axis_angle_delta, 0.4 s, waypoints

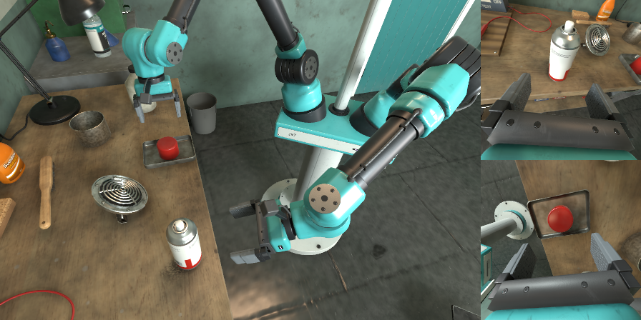R 476 -537 145, 14 10 -99, 56 -83 -1, 94. L 748 -201 114, 34 -87 -37, -93 -36 0, 94. Camera 1005 -125 638, -65 -19 -74, -32 95 3

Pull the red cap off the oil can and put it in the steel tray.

done
